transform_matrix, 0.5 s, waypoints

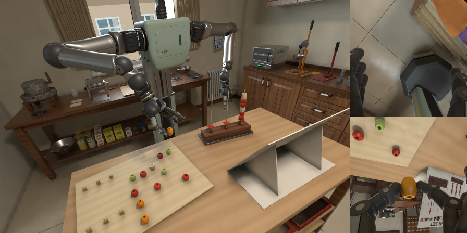R 517 -294 1050, 51 20 -84, -37 93 0, 21, tips 0 -20 145, 23 87 141, 0 18 146, -23 90 139. L 207 440 811, 17 2 -99, 49 -87 7, 126, tips 0 76 145, 23 -74 147, 0 -74 147, -23 -74 147. Base. Camera 1011 -546 1431, -75 44 -50, 55 83 -9
right matrix: -0.780 -0.367 0.508 0.517 -0.306 0.930 0.202 -0.294 -0.547 0.002 -0.837 1.050; gripper: 0.021; thumb: 0.000 -0.020 0.145; index: 0.023 0.087 0.141; middle: 0.000 0.018 0.146; ring: -0.023 0.090 0.139
left matrix: 0.853 0.494 0.167 0.207 0.498 -0.867 0.018 0.440 0.153 0.068 -0.986 0.811; gripper: 0.126; thumb: 0.000 0.076 0.145; index: 0.023 -0.074 0.147; middle: 0.000 -0.074 0.147; ring: -0.023 -0.074 0.147
base: 0.000 0.000 0.000

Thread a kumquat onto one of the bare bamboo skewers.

right matrix: -0.780 -0.367 0.508 0.543 -0.306 0.930 0.202 -0.125 -0.546 0.002 -0.838 1.140; gripper: 0.006; thumb: 0.000 -0.016 0.143; index: 0.023 0.086 0.141; middle: 0.000 0.012 0.144; ring: -0.023 0.093 0.137
left matrix: 0.854 0.494 0.167 0.207 0.498 -0.867 0.017 0.441 0.153 0.068 -0.986 0.810
